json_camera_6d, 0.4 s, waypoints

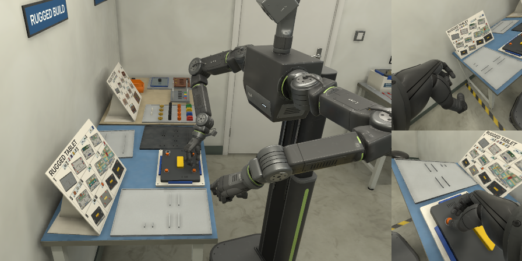R -7 151 1470, 14 97 21, -83 23 -50, 14, tips 13 25 104, 20 51 106, 5 54 105, -9 33 54, -18 33 48. L 92 185 891, 1 71 71, 99 8 -9, 26, tips 13 -13 90, 13 -66 92, 6 -36 62, -8 -34 55, -18 -32 50. Base. Camera 875, 3 -89 -46
{"right": {"position": [-0.007, 0.151, 1.470], "rotation": [0.532, 0.101, -0.841, -0.835, 0.230, -0.501], "gripper": 0.014, "thumb": [0.013, 0.025, 0.104], "index": [0.020, 0.051, 0.106], "middle": [0.005, 0.054, 0.105], "ring": [-0.009, 0.033, 0.054], "little": [-0.018, 0.033, 0.048]}, "left": {"position": [0.092, 0.185, 0.891], "rotation": [0.120, -0.704, 0.699, 0.993, 0.081, -0.089], "gripper": 0.026, "thumb": [0.013, -0.013, 0.090], "index": [0.013, -0.066, 0.092], "middle": [0.006, -0.036, 0.062], "ring": [-0.008, -0.034, 0.055], "little": [-0.018, -0.032, 0.050]}, "base": [0.000, 0.000, 0.000]}

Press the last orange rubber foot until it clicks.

{"right": {"position": [-0.030, 0.081, 1.468], "rotation": [0.499, 0.110, -0.860, -0.857, 0.213, -0.470], "gripper": 0.040, "thumb": [0.013, 0.013, 0.105], "index": [0.020, 0.066, 0.105], "middle": [0.005, 0.065, 0.105], "ring": [-0.009, 0.033, 0.055], "little": [-0.017, 0.033, 0.049]}, "left": {"position": [0.091, 0.185, 0.891], "rotation": [0.121, -0.704, 0.700, 0.993, 0.082, -0.089], "gripper": 0.025, "thumb": [0.013, -0.013, 0.090], "index": [0.014, -0.065, 0.092], "middle": [0.006, -0.036, 0.062], "ring": [-0.008, -0.035, 0.055], "little": [-0.018, -0.033, 0.049]}, "base": [0.000, 0.000, 0.000]}
